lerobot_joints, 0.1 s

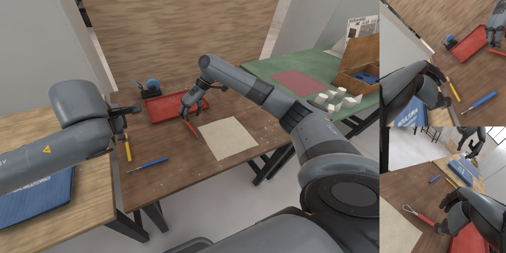R joints 52 55 -40 83 106 -85 -68, 592 -207 97, 0 0 -100, -17 98 0, 39, tips 17 18 124, 26 74 125, 6 74 125, -13 40 67. L joints 57 56 -52 137 45 -99 83, 491 70 205, 0 0 -100, -100 -2 0, 39, tips 17 -18 124, 26 -74 125, 6 -74 125, -13 -40 67. Torso joints 630. Base. Head -20 47. Camera 125 -27 564, 64 -23 -73, -34 -94 0
{"right_j1.pos": 52.0, "right_j2.pos": 54.5, "right_j3.pos": -40.3, "right_j4.pos": 82.7, "right_j5.pos": 106.0, "right_j6.pos": -85.2, "right_j7.pos": -68.4, "right_grip.pos": 41, "right_thumb_x.pos": 17.2, "right_thumb_y.pos": 18.3, "right_thumb_z.pos": 123.5, "right_index_x.pos": 26.0, "right_index_y.pos": 74.2, "right_index_z.pos": 124.8, "right_middle_x.pos": 5.6, "right_middle_y.pos": 73.6, "right_middle_z.pos": 124.6, "right_ring_x.pos": -13.1, "right_ring_y.pos": 40.3, "right_ring_z.pos": 66.5, "left_j1.pos": 56.7, "left_j2.pos": 55.7, "left_j3.pos": -52.3, "left_j4.pos": 137.2, "left_j5.pos": 45.5, "left_j6.pos": -98.8, "left_j7.pos": 82.5, "left_grip.pos": 41, "left_thumb_x.pos": 17.1, "left_thumb_y.pos": -18.3, "left_thumb_z.pos": 123.5, "left_index_x.pos": 26.0, "left_index_y.pos": -74.2, "left_index_z.pos": 124.8, "left_middle_x.pos": 5.6, "left_middle_y.pos": -73.6, "left_middle_z.pos": 124.7, "left_ring_x.pos": -13.1, "left_ring_y.pos": -40.1, "left_ring_z.pos": 67.2, "t1.pos": 630.1, "forward.pos": 0.0, "left.pos": 0.0, "turn_left.pos": 0.0, "pan.pos": -19.9, "tilt.pos": 47.2}

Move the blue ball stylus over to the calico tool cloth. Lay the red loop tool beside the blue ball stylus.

{"right_j1.pos": 51.4, "right_j2.pos": 53.9, "right_j3.pos": -40.6, "right_j4.pos": 82.1, "right_j5.pos": 105.4, "right_j6.pos": -84.6, "right_j7.pos": -69.1, "right_grip.pos": 36, "right_thumb_x.pos": 17.1, "right_thumb_y.pos": 20.2, "right_thumb_z.pos": 123.5, "right_index_x.pos": 26.1, "right_index_y.pos": 71.3, "right_index_z.pos": 124.8, "right_middle_x.pos": 5.6, "right_middle_y.pos": 71.0, "right_middle_z.pos": 124.6, "right_ring_x.pos": -13.1, "right_ring_y.pos": 40.3, "right_ring_z.pos": 66.4, "left_j1.pos": 56.2, "left_j2.pos": 51.6, "left_j3.pos": -58.1, "left_j4.pos": 136.8, "left_j5.pos": 39.7, "left_j6.pos": -99.2, "left_j7.pos": 86.0, "left_grip.pos": 37, "left_thumb_x.pos": 17.0, "left_thumb_y.pos": -20.2, "left_thumb_z.pos": 123.5, "left_index_x.pos": 25.2, "left_index_y.pos": -71.6, "left_index_z.pos": 124.8, "left_middle_x.pos": 5.6, "left_middle_y.pos": -71.0, "left_middle_z.pos": 124.7, "left_ring_x.pos": -13.3, "left_ring_y.pos": -39.7, "left_ring_z.pos": 67.5, "t1.pos": 630.1, "forward.pos": 0.0, "left.pos": 0.0, "turn_left.pos": 0.0, "pan.pos": -19.9, "tilt.pos": 47.2}
